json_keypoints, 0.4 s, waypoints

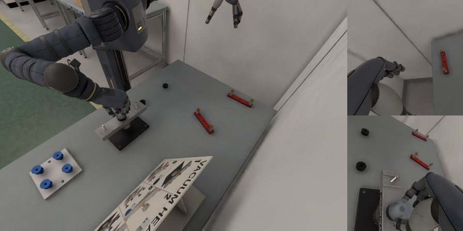R 221 -507 127, 0 0 -100, 83 55 0, 20, tips 14 21 125, 15 67 125, 7 45 69, -10 41 63, -22 40 56. L 523 -84 313, 0 0 -100, -100 0 0, 96, tips 15 12 123, 21 -106 124, 4 -106 125, -13 -107 122, -28 -104 102. Base. Camera 487 -830 587, -12 61 -78, 97 23 3
{"right": {"points": [221.4, -507.5, 247.0, 204.8, -518.0, 127.0, 237.8, -496.2, 127.0], "thumb": [13.8, 21.3, 125.0], "index": [15.5, 66.8, 125.2], "middle": [6.9, 44.9, 69.2], "ring": [-9.8, 40.7, 63.0], "little": [-21.8, 39.8, 56.0]}, "left": {"points": [523.5, -84.4, 432.8, 465.4, -84.3, 312.9, 581.4, -84.2, 312.8], "thumb": [15.1, 12.0, 123.1], "index": [21.1, -105.7, 124.2], "middle": [4.0, -106.2, 125.3], "ring": [-12.6, -106.9, 121.5], "little": [-28.1, -104.4, 102.2]}, "base": [0.0, 0.0, 0.000]}

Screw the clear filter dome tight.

{"right": {"points": [220.9, -506.7, 247.8, 202.6, -518.3, 127.8, 238.9, -494.3, 127.8], "thumb": [2.1, 20.1, 125.1], "index": [26.2, 69.3, 125.2], "middle": [6.8, 44.9, 68.4], "ring": [-9.8, 40.7, 63.2], "little": [-21.6, 39.8, 56.0]}, "left": {"points": [523.2, -83.8, 433.0, 465.1, -83.8, 313.0, 581.1, -83.7, 313.0]}}
